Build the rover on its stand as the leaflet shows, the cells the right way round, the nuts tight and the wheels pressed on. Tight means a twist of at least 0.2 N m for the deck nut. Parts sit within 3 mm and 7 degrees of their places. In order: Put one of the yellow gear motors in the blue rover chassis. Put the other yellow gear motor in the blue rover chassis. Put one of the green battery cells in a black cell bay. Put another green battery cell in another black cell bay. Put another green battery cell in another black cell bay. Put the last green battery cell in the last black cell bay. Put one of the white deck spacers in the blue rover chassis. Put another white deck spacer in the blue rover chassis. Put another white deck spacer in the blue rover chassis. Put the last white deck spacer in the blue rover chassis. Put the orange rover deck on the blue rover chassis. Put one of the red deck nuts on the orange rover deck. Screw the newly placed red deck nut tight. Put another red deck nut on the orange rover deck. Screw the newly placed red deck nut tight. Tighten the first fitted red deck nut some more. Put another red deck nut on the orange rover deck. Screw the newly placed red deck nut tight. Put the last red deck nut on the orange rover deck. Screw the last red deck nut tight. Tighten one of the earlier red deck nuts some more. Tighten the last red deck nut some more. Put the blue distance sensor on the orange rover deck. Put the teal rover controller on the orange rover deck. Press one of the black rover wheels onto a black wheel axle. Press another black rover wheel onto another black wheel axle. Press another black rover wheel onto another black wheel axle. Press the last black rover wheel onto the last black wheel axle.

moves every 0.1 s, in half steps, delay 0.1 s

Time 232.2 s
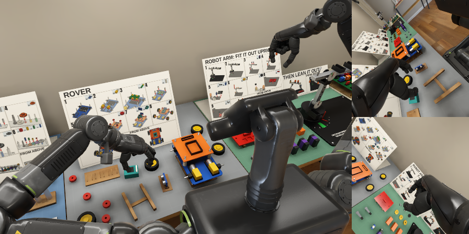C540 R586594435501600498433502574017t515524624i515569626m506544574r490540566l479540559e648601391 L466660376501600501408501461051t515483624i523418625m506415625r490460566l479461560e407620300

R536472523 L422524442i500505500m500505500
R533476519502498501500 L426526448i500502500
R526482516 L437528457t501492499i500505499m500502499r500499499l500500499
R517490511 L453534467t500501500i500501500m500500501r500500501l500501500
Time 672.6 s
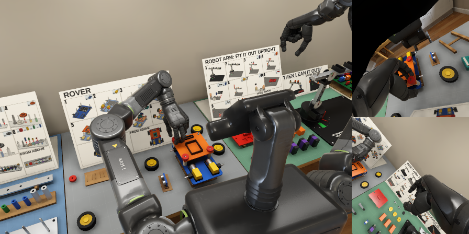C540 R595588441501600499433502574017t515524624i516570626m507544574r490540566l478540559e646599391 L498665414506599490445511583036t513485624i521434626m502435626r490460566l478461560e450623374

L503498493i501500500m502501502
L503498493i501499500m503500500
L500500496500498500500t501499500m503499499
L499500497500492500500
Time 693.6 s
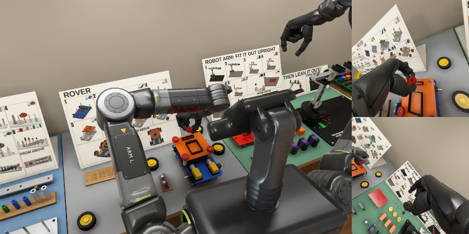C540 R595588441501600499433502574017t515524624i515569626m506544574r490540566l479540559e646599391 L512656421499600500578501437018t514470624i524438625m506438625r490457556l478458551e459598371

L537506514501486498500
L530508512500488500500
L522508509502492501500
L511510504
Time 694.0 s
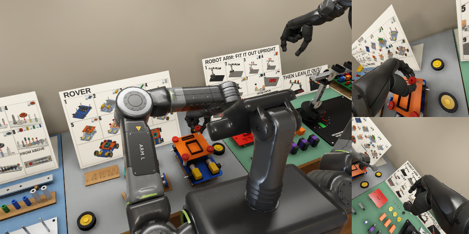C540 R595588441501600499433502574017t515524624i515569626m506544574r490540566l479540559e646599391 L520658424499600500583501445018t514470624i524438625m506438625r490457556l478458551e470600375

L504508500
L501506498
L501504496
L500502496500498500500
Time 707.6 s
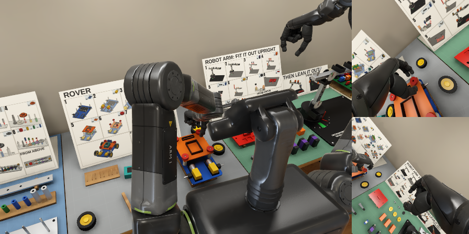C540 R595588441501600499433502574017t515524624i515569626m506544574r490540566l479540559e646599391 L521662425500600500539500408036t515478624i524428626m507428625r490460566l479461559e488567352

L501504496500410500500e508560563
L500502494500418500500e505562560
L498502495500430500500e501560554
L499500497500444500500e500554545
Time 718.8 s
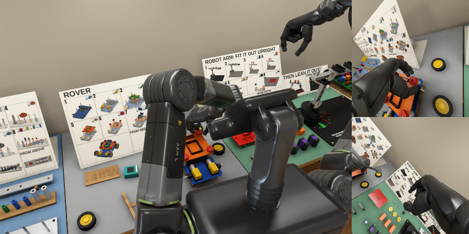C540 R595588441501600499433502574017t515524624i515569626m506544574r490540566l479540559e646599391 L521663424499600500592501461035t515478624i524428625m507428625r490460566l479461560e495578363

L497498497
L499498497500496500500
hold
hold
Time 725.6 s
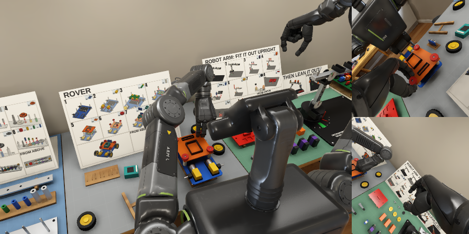C540 R595588441501600499433502574017t515524624i515569626m506544574r490540566l479540559e646599391 L522664423500600499490501600024t515474625i523435625m506437626r490457556l478458551e489611382

Lt500504500r500501504l500501503
Lr500502507l501502506
Lr500500504l500501504
Lr500500504
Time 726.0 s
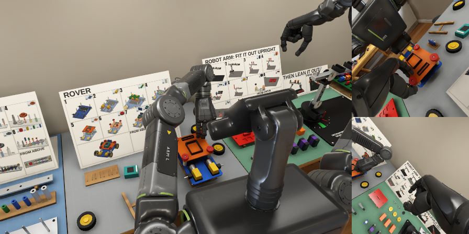C540 R595588441501600499433502574017t515524624i515569626m506544574r490540566l479540559e646599391 L522664423500600499490501600035t515479625i523429625m506429626r490459561l479460555e489611382

Lr500500502l500500502
Lt500499500r500500502
hold
L499498497500496500500r500501501l500500501
L499498497500488500500r500501501l500500501e489510500
L499498497500472500500e471516502
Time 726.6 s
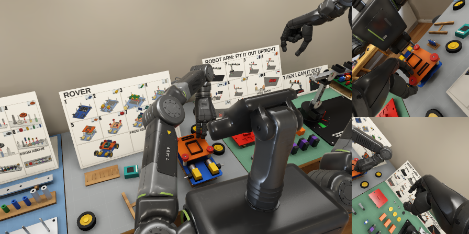C540 R595588441501600499433502574017t515524624i515569626m506544574r490540566l479540559e646599391 L522664423500600499490501599035t515478625i523428625m506428626r490459565l478460558e489611382

L497498497500458500500r500500501e454518504
L497494497500440500500e434520498
L500494496500428500500e416528495
L501488498503412499500
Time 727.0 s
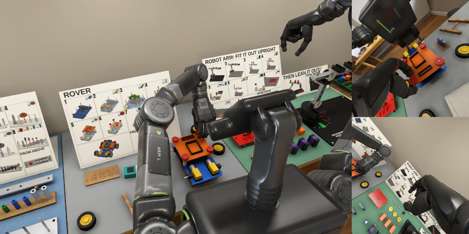C540 R595588441501600499433502574017t515524624i515569626m506544574r490540566l479540559e646599391 L522664423500600499464501593035t515478625i523428625m506428626r490460566l478460559e481614382

L501492498500402500500e393514476
L498488499500394500500
L499492497501392498500
L499494497503394499500
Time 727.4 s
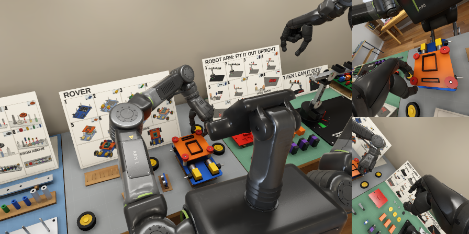C540 R595588441501600499433502574017t515524624i515569626m506544574r490540566l479540559e646599391 L522662424499600499416500554035t515478625i523428625m506428626r490460566l478460559e460616378

L499496497501394498500e423460444
L499498497501394498500
L496498499500394500500e471414446
L499500497502396501500
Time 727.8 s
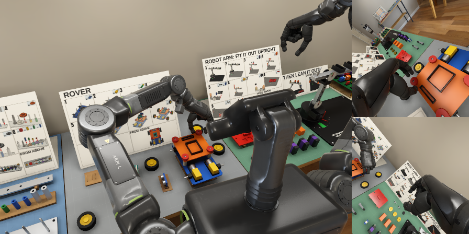C540 R595588441501600499433502574017t515524624i515569626m506544574r490540566l479540559e646599391 L522662424500600499401500485035t515478625i523428625m506428626r490460566l478460559e445608368

L499498497502402501500e545366451
L501502496503406499500
L498500499500410500500e644350450
L498494499500410500500
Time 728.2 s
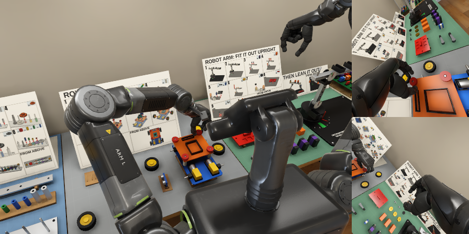C540 R595588441501600499433502574017t515524624i515569626m506544574r490540566l479540559e646599391 L522662425500600500431500427035t515478625i523428625m506428626r490460566l478460559e451585358

L494494498500410500500e692400447
L495496496502412501500e661444459
L494500498502410501500e614480482
L496502500500402500500e569504505
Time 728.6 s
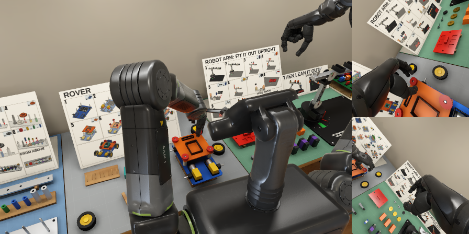C540 R595588441501600499433501574017t515524624i515569626m506544574r490540566l479540559e646599391 L522662425500600500484500401035t515478625i523428625m506428626r490460566l478460559e485564348

L498504499500394500500e533524532
L499504497500392500500e507542554
L500502496499398502500e496552565
L500502496500406500500e492564572
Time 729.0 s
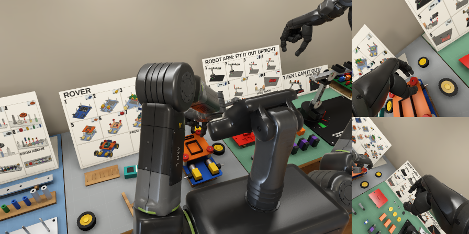C540 R595588441501600499433502574017t515524624i515569626m506544574r490540566l479540559e646599391 L520663425500600500549500413035t515478625i523428625m506428626r490460566l478460559e493567352

L500502496500418500500e491566567
L500502496500432500500e493562557
L500502496498448499500e495552545
L500500496498464499500e495542535
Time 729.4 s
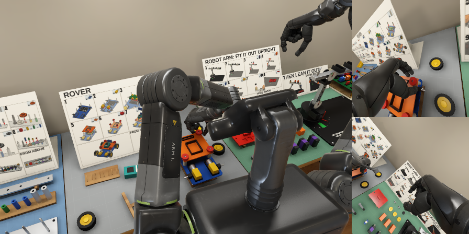C540 R595588441501600499433502574017t515524624i515569626m506544574r490540566l479540559e646599391 L520663424500600501588501453035t515478625i523428625m506428626r490460566l478460559e491578364

L500500496500480500500
L499500497500492500500e498518512
L499498497
hold
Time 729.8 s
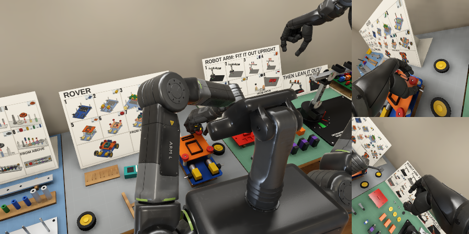C540 R595588441501600499433502574017t515524624i515569626m506544574r490540566l479540559e646599391 L520664424499600500595501469035t515478625i523428625m506428626r490460566l478460559e490584369

L499496497500500500500
Lt500496500i500503500m500504500
Lt500494500i500505500m500506500
hold
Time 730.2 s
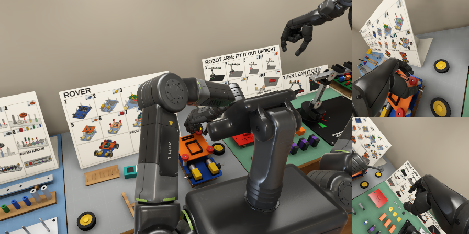C540 R595588441501600499433502574017t515524624i515569626m506544574r490540566l479540559e646599391 L520663424499600500595500470034t515478625i523429625m506429626r490460566l478460559e490584369

Lt500495500i500505500m500506500
Lt500495500i500505500m500506500
Lt500500499i500505500m500506500
Li500505500m500501499
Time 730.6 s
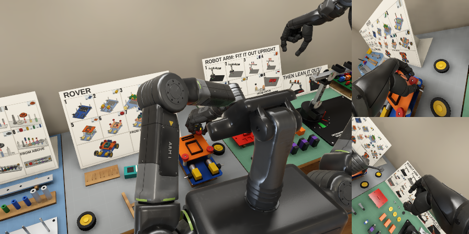C540 R595588441501600499433502574017t515524624i515569626m506544574r490540566l479540559e646599391 L521663424500600500595500470021t515472625i523435625m506437626r490460566l478460559e490584369

Lt500495499i500501500m500503499
Lt501489498i500502499m500504498r500500498l501500499
Lt501488498r500500497l501500497
Li500503499m500505498
Li499504499r500500497
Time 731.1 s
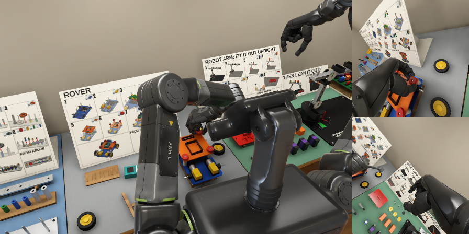C540 R595588441501600499433502574017t515524624i515569626m506544574r490540566l479540559e646599391 L521663424500600500595500470019t515471624i524437625m506438626r490460565l479460558e490584369

Lr500500497l500500498
Ll500500498
Lr500500497l500500498
Ll500499498
Lt501489498m500506498r500499497l500499498
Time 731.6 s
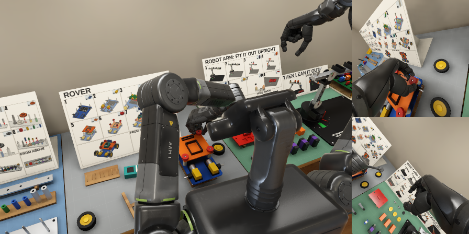C540 R595588441501600499433502574017t515524624i515569626m506544574r490540566l479540559e646599391 L521663424499600500595500469019t515471624i523437625m506438626r490460560l479460554e490584369

L497500497500508500500l500499498
L497500497500516500500t502489497i499505498r500499498l500499498e481506505
L496500499500530500500e460514510
L496500499500542500500t501488496m500506497r499499499e440524516
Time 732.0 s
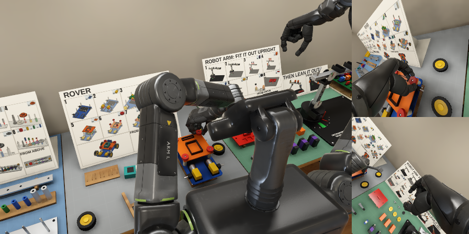C540 R595588441501600499433502574017t515524624i515569626m506544574r490540566l479540559e646599391 L521663424499600500593500463018t516471625i523437625m506438626r490459557l478459552e488584369

L498500499500560500500r499499499e423530511
L498500499500572500500t499487497m500505498
L498500499501578498500r500499499
L500498500501580498500
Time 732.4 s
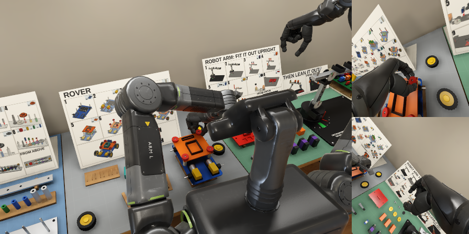C540 R595588441501600499433502574017t515524624i515569626m506544574r490540566l479540559e646599391 L520664424499600499570500429018t517471625i523437625m506439625r490458556l478458551e475589371

L500498500501582498500
L500498500500582500500e426512480
L499498497501582498500
L499498497501580498500
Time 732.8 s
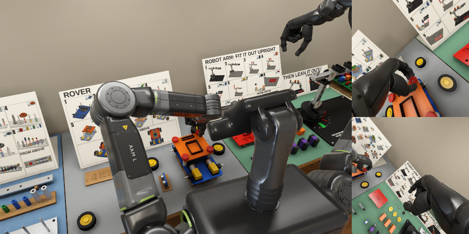C540 R595588441501600499433502574017t515524624i515569626m506544574r490540566l479540559e646599391 L521664425499600500522500402018t516471625i523437625m506439625r490457556l478458551e460591367

L499500497501580498500e433532480
L499498497500580500500
L499498497500582500500
L499498497501582498500t498488496i500505499
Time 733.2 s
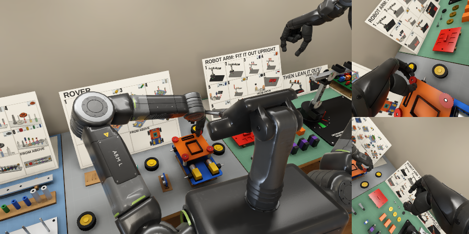C540 R595588441501600499433502574017t515524624i515569626m506544574r490540566l479540559e646599391 L521664425499600500469499405018t516470625i523437625m506438625r490457556l478458551e447596363

L499498497501582498500
L501498498501582498500
L501498498501582498500e489566517
L501498498501582498500
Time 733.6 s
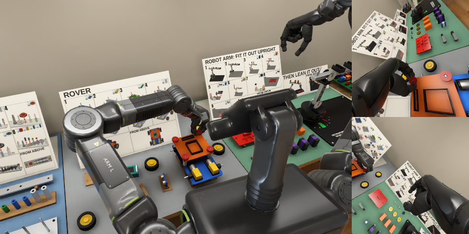C540 R595588441501600499433502574017t515524624i515569626m506544574r490540566l479540559e646599391 L522664425500600499424500435018t515470624i524437625m506438626r490457556l478458551e440607363

L499498497502582501500
L499498497502582501500
L499498497500582500500
L499498497500582500500e553530540
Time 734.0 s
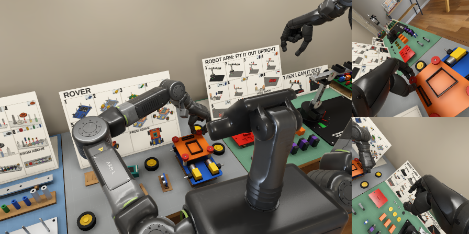C540 R595588441501600499433502574017t515524624i515569626m506544574r490540566l479540559e646599391 L522664425500600500402500478017t515470624i524437625m506438626r490457556l478458551e441620368

L499498497500582500500
L499498497500582500500
L500498496500582500500e580504537
L500498496500582500500
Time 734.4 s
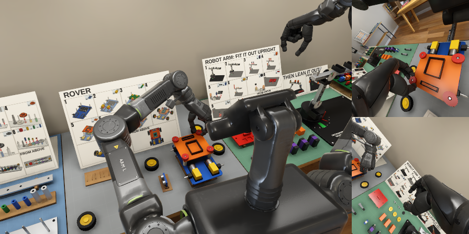C540 R595588441501600499433502574017t515524624i515569626m506544574r490540566l479540559e646599391 L522664424501600499408501539017t515470624i524437625m506438626r490457556l478458551e453625376

L500498496502582501500e589488530
L500500496502580501500
L498498495502576501500
L498500495499572502500e585484513
